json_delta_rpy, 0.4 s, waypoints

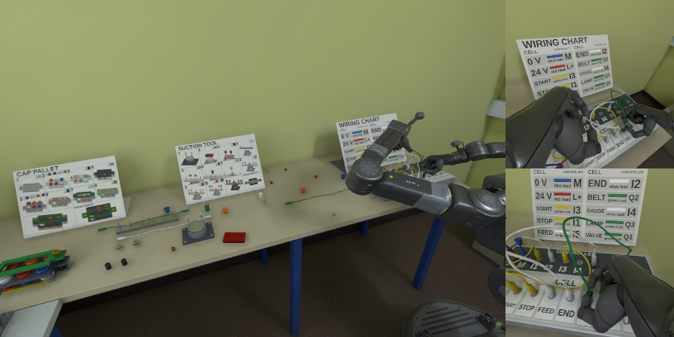R 519 -41 853, 4 58 -81, 100 -8 0, 5, tips 20 31 107, 20 57 107, 6 45 63, -10 43 56, -22 42 50. L 501 113 1010, -5 -65 -76, -100 8 0, 12, tips 17 -28 106, 18 -66 108, 7 -43 75, -10 -40 66, -22 -39 59. Base. Camera -394 968 1496, 88 -14 -46, -19 -98 -6

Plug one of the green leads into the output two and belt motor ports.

{"right": {"position": {"x": -0.3, "y": -0.1, "z": 4.7}, "thumb": {"thumb_x": -1.5, "thumb_y": 0.6, "thumb_z": -0.9}, "index": {"index_x": -0.5, "index_y": 4.5, "index_z": 0.1}, "middle": {"middle_x": 0.0, "middle_y": -2.1, "middle_z": 8.3}, "ring": {"ring_x": 0.1, "ring_y": -1.7, "ring_z": 6.5}, "little": {"little_x": 0.3, "little_y": -2.0, "little_z": 5.7}}, "left": {"position": {"x": 0.1, "y": 0.1, "z": -0.3}, "grip": 0.13, "thumb": {"thumb_x": 0.1, "thumb_y": 0.0, "thumb_z": -0.2}, "index": {"index_x": -0.2, "index_y": -0.8, "index_z": -0.1}, "middle": {"middle_x": 0.0, "middle_y": 0.0, "middle_z": 0.1}, "ring": {"ring_x": -0.2, "ring_y": -0.4, "ring_z": -0.3}, "little": {"little_x": 0.2, "little_y": 0.0, "little_z": 0.0}}, "base": {"forward": 0.0, "left": 0.2, "turn_left": 0.0}}
